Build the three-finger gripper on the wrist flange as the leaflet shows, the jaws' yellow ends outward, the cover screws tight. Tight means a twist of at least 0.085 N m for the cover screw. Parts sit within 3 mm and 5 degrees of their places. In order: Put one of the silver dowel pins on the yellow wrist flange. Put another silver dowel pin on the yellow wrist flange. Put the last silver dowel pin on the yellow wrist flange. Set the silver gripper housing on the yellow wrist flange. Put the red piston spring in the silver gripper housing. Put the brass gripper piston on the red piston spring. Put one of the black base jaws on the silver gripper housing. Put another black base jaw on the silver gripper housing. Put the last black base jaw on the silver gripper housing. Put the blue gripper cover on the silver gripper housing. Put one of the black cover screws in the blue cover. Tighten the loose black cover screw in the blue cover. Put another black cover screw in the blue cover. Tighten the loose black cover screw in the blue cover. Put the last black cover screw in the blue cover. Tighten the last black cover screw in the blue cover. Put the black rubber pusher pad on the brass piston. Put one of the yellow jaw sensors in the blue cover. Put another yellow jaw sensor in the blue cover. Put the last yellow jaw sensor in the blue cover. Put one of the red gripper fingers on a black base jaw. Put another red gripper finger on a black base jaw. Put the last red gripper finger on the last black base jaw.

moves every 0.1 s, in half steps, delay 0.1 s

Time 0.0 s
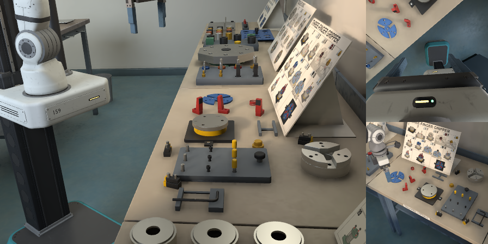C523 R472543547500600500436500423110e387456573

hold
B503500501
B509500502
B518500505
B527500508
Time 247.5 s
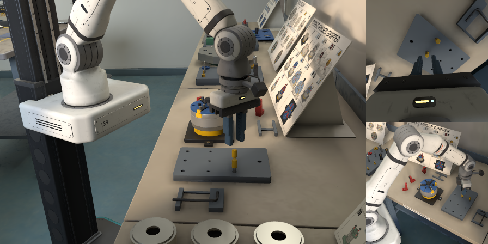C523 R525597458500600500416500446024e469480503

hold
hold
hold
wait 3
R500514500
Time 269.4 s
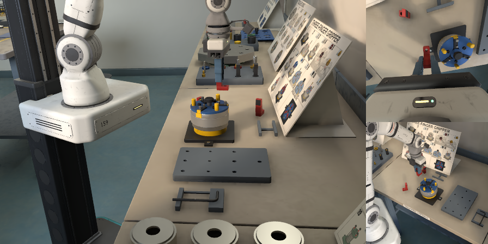C523 R523580529500600500475500403017e453462540

R489486412498484500500
R492492426498486500500
R494502446498490500500
R495510464498494500500
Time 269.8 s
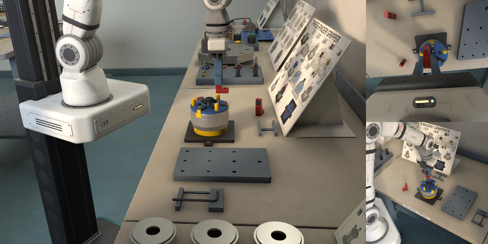C523 R521578512500600500486500401017e451461534

R497516482
R500516496
R500512500500500500500
hold
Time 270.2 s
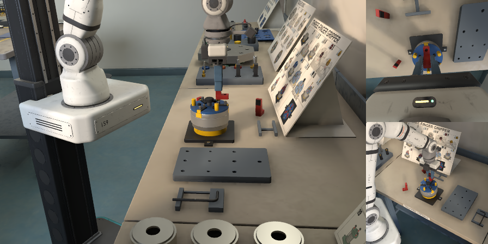C523 R521580509500600499488499401017e452462532

hold
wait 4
R500504500
R500508500500500502500
R500510500
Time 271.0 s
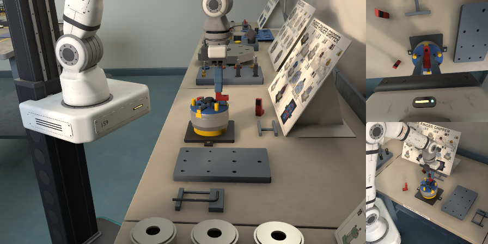C523 R521581509500600500488500401017e453462532

R500512500
R498514500
R498514500
R500512500
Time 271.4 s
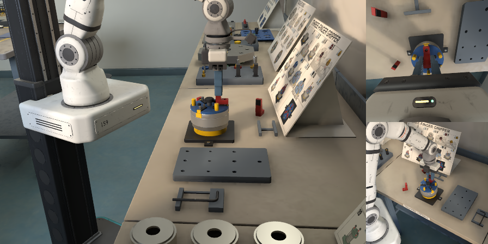C523 R521584509499600500488500401017e455463531

R500510500
R500514500
R500516500
hold
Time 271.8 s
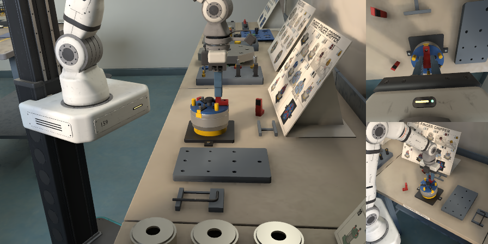C523 R521585509500600499488499401017e455463531

R500516500
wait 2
R500508500
R500502500
R500498500
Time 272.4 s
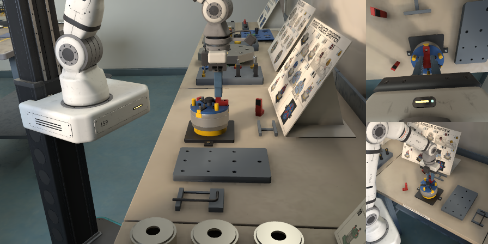C523 R521585509500600500488500401017e455463531

R500496500
R500494500
hold
hold
R500494500500500500510
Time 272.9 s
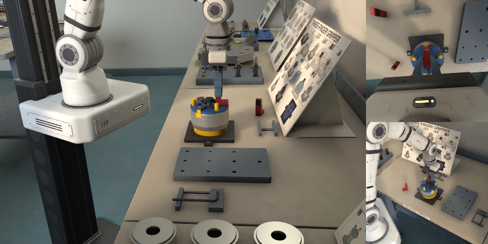C523 R521585509499600500488500401017e455463531

R500494500500500500507
hold
hold
R500502500
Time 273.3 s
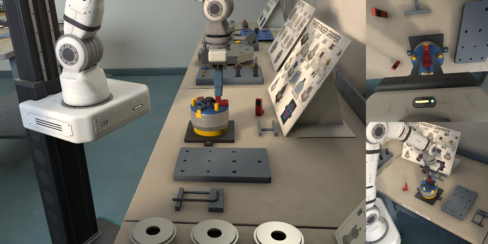C523 R521584509499600500488500401024e455463531

hold
hold
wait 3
R500486500
R500472500
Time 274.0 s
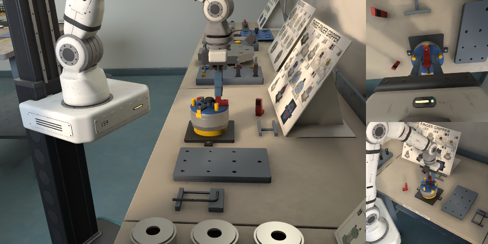C523 R521584509499600500488500401024e455463531

R498460500
R498454502500502500500
R496452512500508500500
R493458524500516500505
